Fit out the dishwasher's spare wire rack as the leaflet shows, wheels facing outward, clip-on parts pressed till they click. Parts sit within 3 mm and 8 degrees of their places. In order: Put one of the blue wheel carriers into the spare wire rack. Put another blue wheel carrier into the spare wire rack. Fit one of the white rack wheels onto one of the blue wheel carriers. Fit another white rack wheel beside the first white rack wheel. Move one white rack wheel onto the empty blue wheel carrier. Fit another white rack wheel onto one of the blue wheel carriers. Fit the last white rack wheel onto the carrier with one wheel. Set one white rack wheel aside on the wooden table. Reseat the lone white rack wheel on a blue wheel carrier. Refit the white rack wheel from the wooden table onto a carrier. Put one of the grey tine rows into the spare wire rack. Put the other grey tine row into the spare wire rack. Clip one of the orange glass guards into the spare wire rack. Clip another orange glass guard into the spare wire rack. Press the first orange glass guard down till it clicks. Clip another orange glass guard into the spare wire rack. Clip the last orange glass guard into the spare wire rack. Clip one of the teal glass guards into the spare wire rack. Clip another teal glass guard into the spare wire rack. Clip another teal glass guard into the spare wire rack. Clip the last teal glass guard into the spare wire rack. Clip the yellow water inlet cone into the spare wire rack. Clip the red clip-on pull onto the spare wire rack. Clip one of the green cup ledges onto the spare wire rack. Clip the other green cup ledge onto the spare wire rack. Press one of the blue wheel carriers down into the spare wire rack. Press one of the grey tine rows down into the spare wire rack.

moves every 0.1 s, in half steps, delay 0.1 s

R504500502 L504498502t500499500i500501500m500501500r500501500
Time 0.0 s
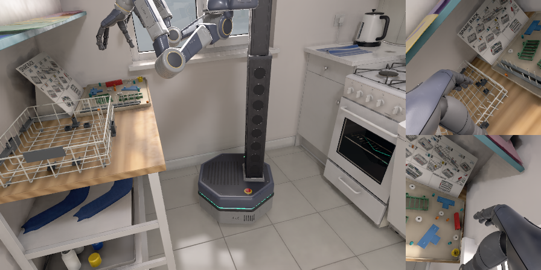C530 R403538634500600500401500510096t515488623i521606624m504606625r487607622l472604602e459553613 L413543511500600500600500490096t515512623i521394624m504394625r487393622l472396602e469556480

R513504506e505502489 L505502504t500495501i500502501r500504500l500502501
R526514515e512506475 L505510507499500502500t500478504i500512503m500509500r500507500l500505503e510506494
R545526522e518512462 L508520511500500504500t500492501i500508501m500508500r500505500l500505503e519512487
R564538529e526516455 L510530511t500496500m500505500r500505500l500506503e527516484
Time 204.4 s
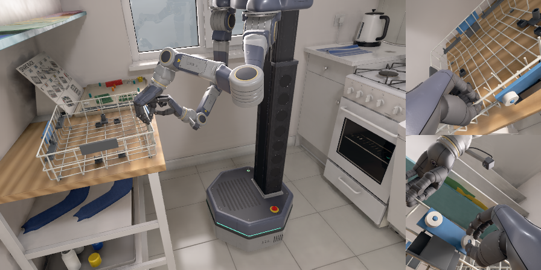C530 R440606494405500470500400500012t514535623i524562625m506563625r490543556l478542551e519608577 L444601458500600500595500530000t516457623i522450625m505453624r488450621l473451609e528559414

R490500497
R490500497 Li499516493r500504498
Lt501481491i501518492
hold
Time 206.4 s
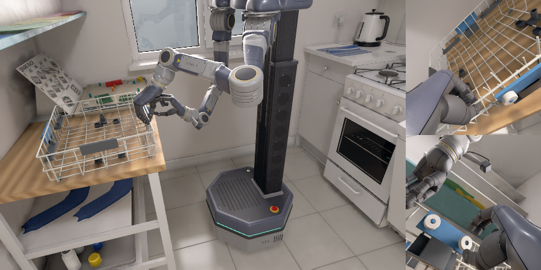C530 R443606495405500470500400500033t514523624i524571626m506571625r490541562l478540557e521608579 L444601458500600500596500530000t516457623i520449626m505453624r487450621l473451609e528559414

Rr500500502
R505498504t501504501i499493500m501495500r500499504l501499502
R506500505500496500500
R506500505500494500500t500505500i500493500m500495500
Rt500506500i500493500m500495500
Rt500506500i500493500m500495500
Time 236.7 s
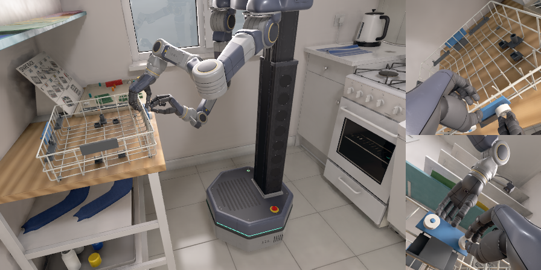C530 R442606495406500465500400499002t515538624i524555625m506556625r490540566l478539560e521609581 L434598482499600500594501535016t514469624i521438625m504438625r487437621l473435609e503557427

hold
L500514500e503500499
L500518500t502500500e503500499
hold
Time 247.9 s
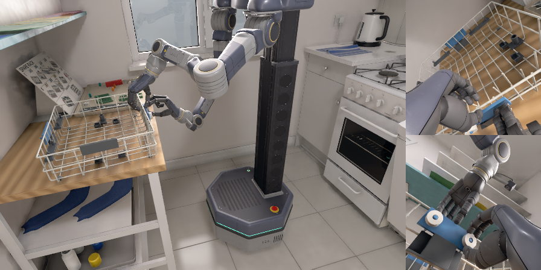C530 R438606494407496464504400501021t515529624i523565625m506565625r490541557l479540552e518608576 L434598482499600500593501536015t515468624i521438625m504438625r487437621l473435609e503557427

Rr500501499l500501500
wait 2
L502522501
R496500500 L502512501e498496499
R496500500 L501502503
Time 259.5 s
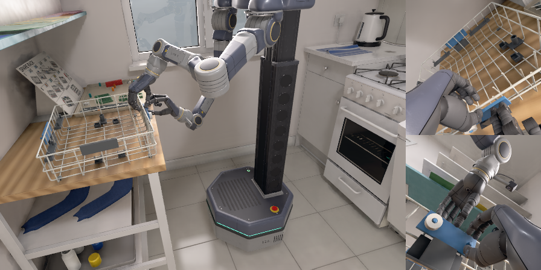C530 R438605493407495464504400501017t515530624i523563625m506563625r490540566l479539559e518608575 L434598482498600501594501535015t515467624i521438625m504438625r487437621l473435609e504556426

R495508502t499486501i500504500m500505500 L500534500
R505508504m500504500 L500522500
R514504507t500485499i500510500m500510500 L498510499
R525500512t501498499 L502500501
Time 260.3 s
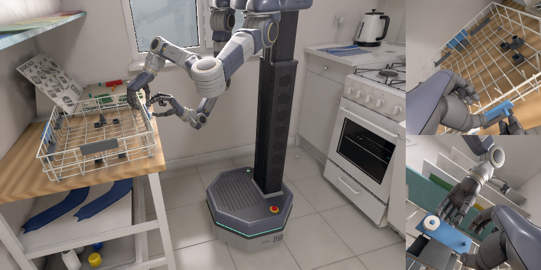C530 R443606496407496464504400501041t515518625i523574625m506574625r490540566l479539559e521609580 L433595482500600500593500536027t518479627i521438625m504438625r487437621l473435609e503555426

L501480503t498491498
L501494503
Lt499497499
hold
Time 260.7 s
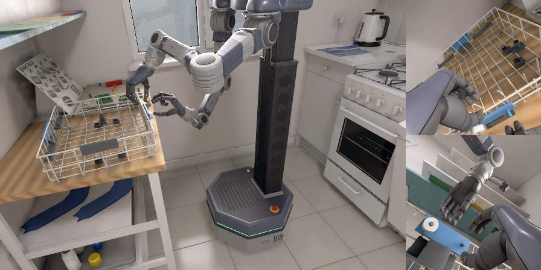C530 R444606496407496464504400501040t515519625i523574625m506574625r490540566l479539559e522609581 L434590482500600500593500536017t516470625i521438625m504438625r487437621l473435609e502552426

hold
hold
R504500502
hold
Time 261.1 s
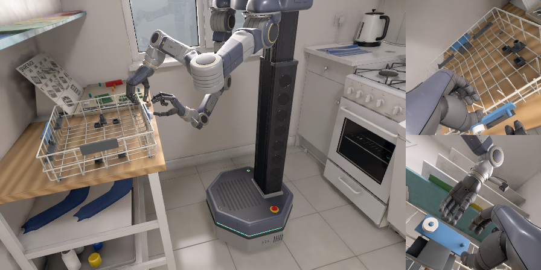C530 R444606496407496464504400501040t515519625i523574625m506574625r490540566l479539559e522609581 L434590482500600500593500536016t515469624i521438625m504438625r487437621l473435609e502552426

hold
hold
hold
R501500503
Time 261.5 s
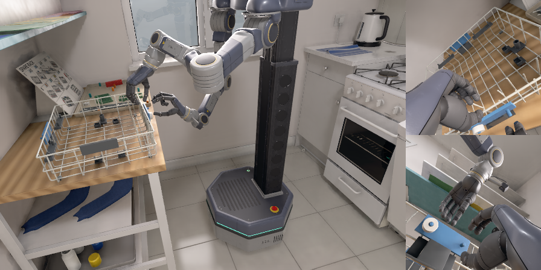C530 R445606496407496464504400501040t515519625i523574625m506574625r490540566l479539559e522609581 L434591482500600500593500536016t515469624i521438625m504438625r487437621l473435609e502552426

hold
hold
hold
hold
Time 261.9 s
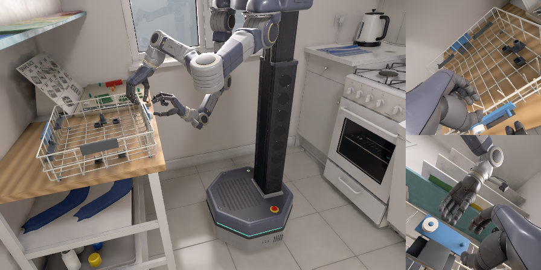C530 R445606496407496464504400501040t515519625i523574625m506574625r490540566l479539559e522609581 L434591482500600500593500536016t515469624i521438625m504438625r487437621l473435609e502552426

hold
hold
hold
B498500500
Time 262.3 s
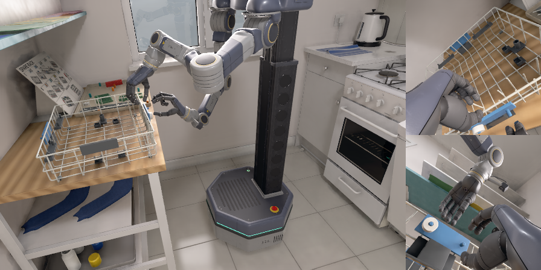C530 R445606496407496464504400501040t515519625i523574625m506574625r490540566l479539559e522609581 L434591482500600500593500536016t515469624i521438625m504438625r487437621l473435609e502552426

B489498500
B474494500
B461491500
B455490500
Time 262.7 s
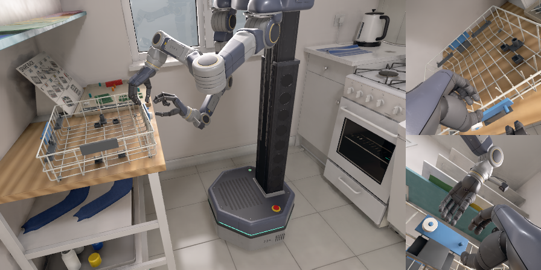C530 R448607498407497464503400501040t515519625i523574625m506574625r490540566l479539559e527609583 L437592483500600500593500536016t515469624i521438625m504438625r487437621l473435609e507552428

B458491500
B469493500
B486497500
B498500498
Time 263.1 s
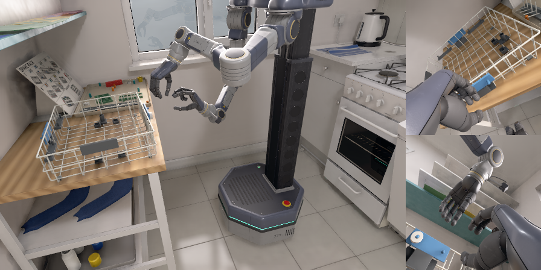C530 R467605507407495464505400501040t515519625i523574625m506574625r490540566l479539559e543609591 L456590493499600500593501536016t515469624i521438625m504438625r487437621l473435609e523552436

B502500494
R498502499 B501500489
B500500484
B500500480
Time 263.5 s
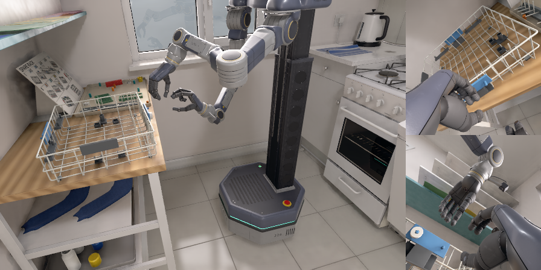C530 R464606508406496466504400501040t515519625i523574625m506574625r490540566l479539559e544609592 L453591494500600500594500534016t515469624i521438625m504438625r487437621l473435609e521552437

B500500475
B500500471
B500500466
B500500462
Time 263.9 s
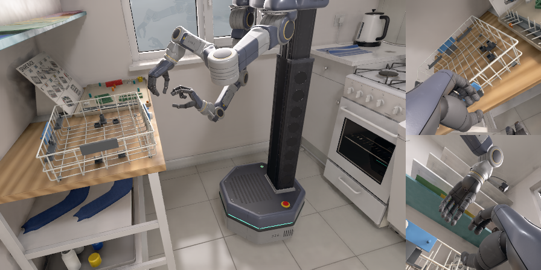C530 R463606517404496473504400501040t515519625i523574625m506574625r490540566l479539559e547609594 L450591503500600500596500527016t515469624i521438625m504438625r487437621l473435609e513552442

B500500458
B500500454
B500500450
B500500446
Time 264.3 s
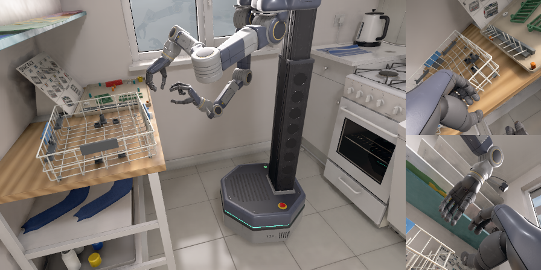C530 R460606532401496485504400500040t515519625i523574625m506574625r490540566l479539559e554609598 L446591520500600500599500515016t515469624i521438625m504438625r487437621l473435609e500552451

B500500443
B500500439
B500500436
B500500433
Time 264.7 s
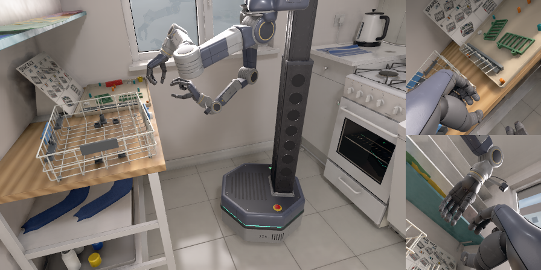C530 R459606552400496503504400500040t515519625i523574625m506574625r490540566l479539559e563609601 L443591543500600500600500497016t515469624i521438625m504438625r487437621l473435609e485552466

B500500430
B500500427
B500500425
B500500423
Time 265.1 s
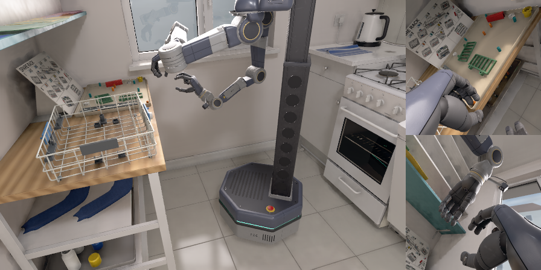C530 R463606578403496524504400499040t515519625i523574625m506574625r490540566l479539559e575609603 L445591572500600500597500476016t515469624i521438625m504438625r487437621l473435609e470552487

B500500420
B500500418
B500500417
B500500417
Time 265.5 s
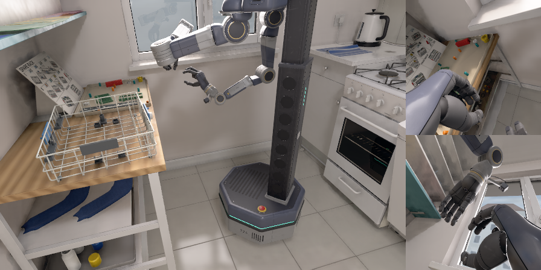C530 R473606604411496546503400498040t515519625i523574625m506574625r490540566l479539559e588609602 L455591603500600500589500453016t515469624i521438625m504438625r487437621l473435609e459552515

B500500415
B500500414
L503498499 B500500414
B500500414
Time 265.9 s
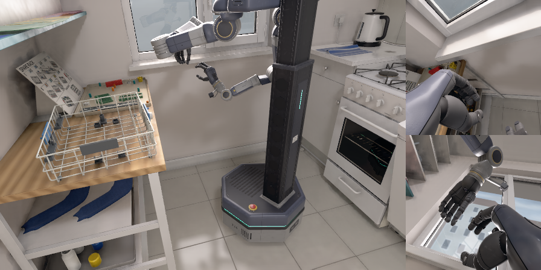C530 R492606629426496567503400497040t515519625i523574625m506574625r490540566l479539559e602609598 L474591633500600500574500432016t515469624i521438625m504438625r487437621l473435609e454552547

B500500413
B500500413
B500500414
B500500415
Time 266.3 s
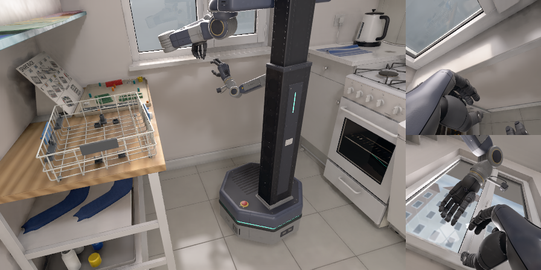C530 R516606649447496584502400496040t515519625i523574625m506574625r490540566l479539559e615609590 L500591657500600500553500415016t515469624i521438625m504438625r487437621l473435609e459552579

B500500416
B500500417
B500500419
B500500421
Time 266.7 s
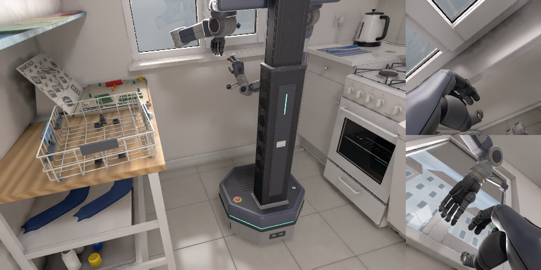C530 R544606662470496595501400496040t515519625i523574625m506574625r490540566l479539559e624609579 L530591673500600500530500405016t515469624i521438625m504438625r487437621l473435609e471552609

B500500422
B500500424
B500500427
B500500430
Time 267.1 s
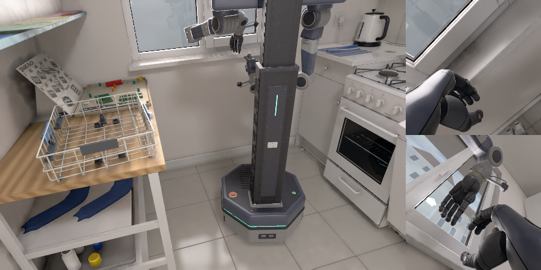C530 R572606666493496600500400496040t515519625i523574625m506574625r490540566l479539559e631609567 L562591681500600500507500400016t515469624i521438625m504438625r487437621l473435609e488552632

B500500433
B500500435
B500500439
B500500442
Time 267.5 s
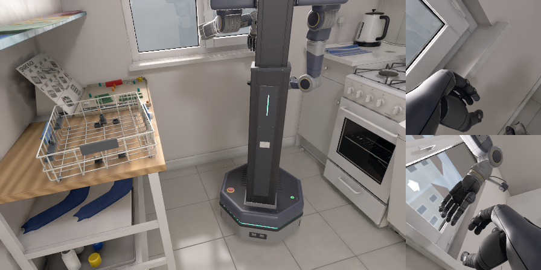C530 R597606665514496599499400496040t515519625i523574625m506574625r490540566l479539559e634609556 L590591681500600500486500401016t515469624i521438625m504438625r487437621l473435609e508552649

B500500446
B500500450
B500500454
B500500457
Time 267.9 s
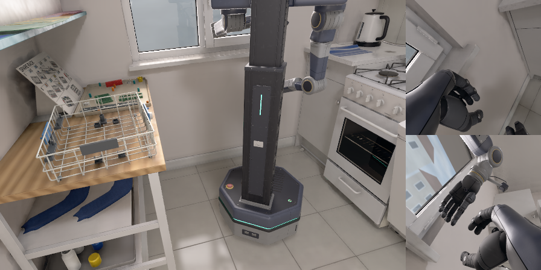C530 R616606660530496595498400496040t515519625i523574625m506574625r490540566l479539559e634609547 L612591678500600500470500405016t515469624i521438625m504438625r487437621l473435609e526552659

B500500461
B500500466
B500500471
B500500475
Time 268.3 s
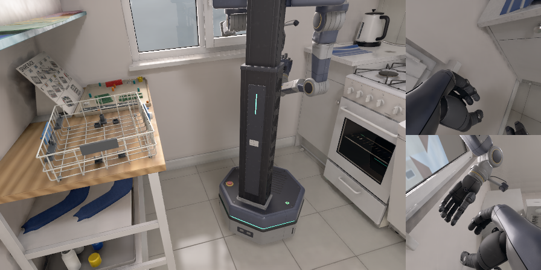C530 R630606655541496591498400496040t515519625i523574625m506574625r490540566l479539559e634609540 L627591673500600500458500409016t515469624i521438625m504438625r487437621l473435609e540552665

B500500479
B500500484
B500500489
B500500494
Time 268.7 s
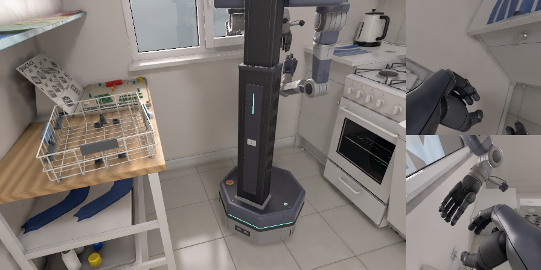C530 R637606651547496588498400497040t515519625i523574625m506574625r490540566l479539559e633609536 L635591669500600500452500412016t515469624i521438625m504438625r487437621l473435609e547552667

hold
hold
hold
R502500496
R511502496497504501500
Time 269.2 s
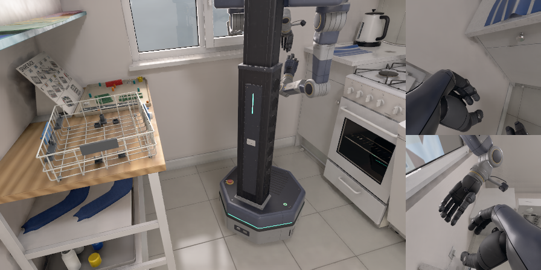C530 R638606650548496587498400497040t515519625i523574625m506574625r490540566l479539559e633609536 L637591669500600500452500413016t515469624i521438625m504438625r487437621l473435609e549552667

R522506495494510504500
R535510492491516505500
R547516489486522506500
R560524487480526508500
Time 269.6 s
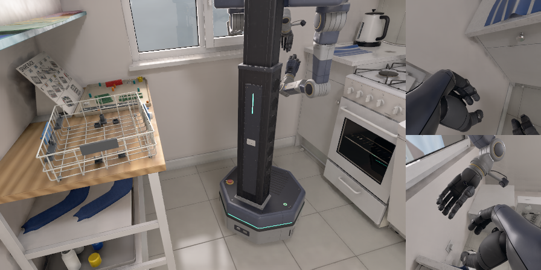C530 R643607650554500584500400501040t515519625i523574625m506574625r490540566l479539559e633609535 L637591669500600500452500413016t515469624i521438625m504438625r487437621l473435609e549552667

R567530481478530509500
R572538475474532512500
R576544468468534516500
R577552459464534520500
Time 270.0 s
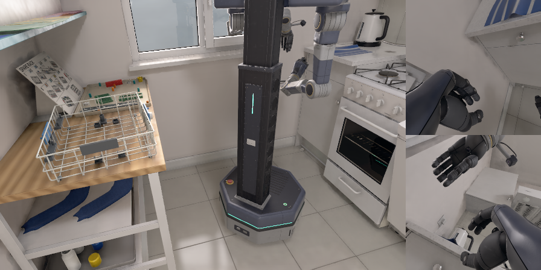C530 R658615645570518569509402517040t515519625i523574625m506574625r490540566l479539559e633609532 L637591669500600500452500413016t515469624i521438625m504438625r487437621l473435609e549552667

R574558453461532521500
R565564449457528524500
R555568446456524527500
R543570443456518532500
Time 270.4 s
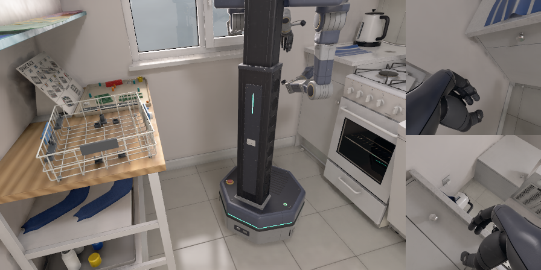C530 R674629635578547541531414540040t515519625i523574625m506574625r490540566l479539559e633609526 L637591669500600500452500413016t515469624i521438625m504438625r487437621l473435609e549552667

R528568442457512535500
R513562446460506536500
R499556451465500536500e484496474
R488548456469492536500e479494474
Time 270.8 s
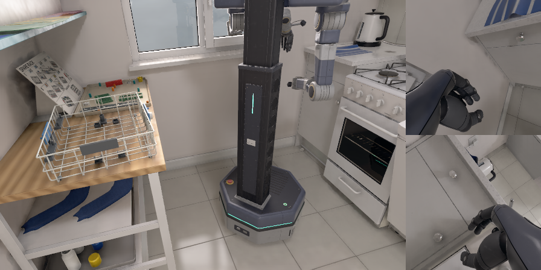C530 R680645622565574514554441560040t515519625i523574625m506574625r490540566l479539559e632608520 L637591669500600500452500413016t515469624i521438625m504438625r487437621l473435609e549552667

R478538463474488536500e481494475
R469526472482482533500
R467514482489480532500
R466502488495478529500
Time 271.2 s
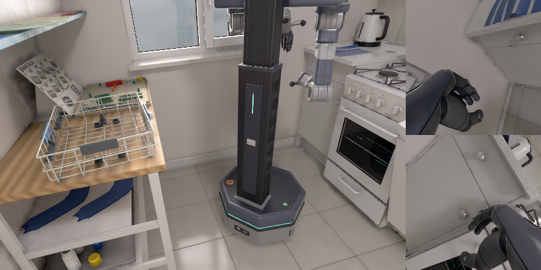C530 R675654614543590503560469574040t515519625i523574625m506574625r490540566l479539559e627607514 L637591669500600500452500413016t515469624i521438625m504438625r487437621l473435609e549552667

R466492492499478524500e480492482
R470484499506478520500e477492484
R477478502510480516500e477494487
R484476501512482512500e481494489
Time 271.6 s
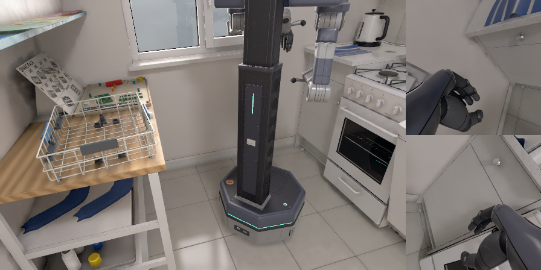C530 R667653613524597508552480583040t515519625i523574625m506574625r490540566l479539559e623605510 L637591668500600500452500413016t515469624i521438625m504438625r487437621l473435609e549552667

R492474503514486509500e483494490
R498474504515490505500e484494492
R503476504516492503500e486496493
R506478501514496502500e487496496
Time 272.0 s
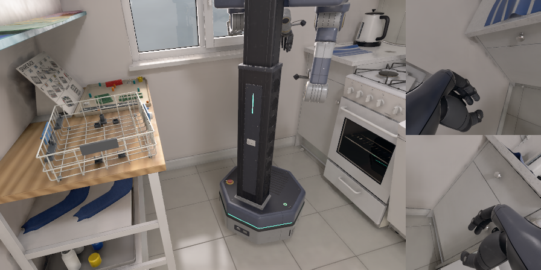C530 R665648614516597520544475586040t515519625i523574625m506574625r490540566l479539559e619604508 L637591669500600500452500413016t515469624i521438625m504438625r487437621l473435609e549552667

R507480499511498501500e490496497
R506482501509498500500e492498498
R504488500507498499500
R504494497504500500500
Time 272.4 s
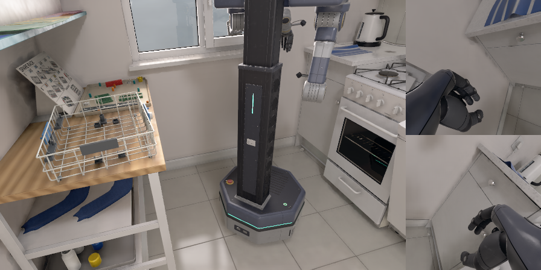C530 R666643615515595529542468585040t515519625i523574625m506574625r490540566l479539559e617603507 L637591669500600500452500413016t515469624i521438625m504438625r487437621l473435609e549552667

R501496498
hold
hold
hold
L502498496
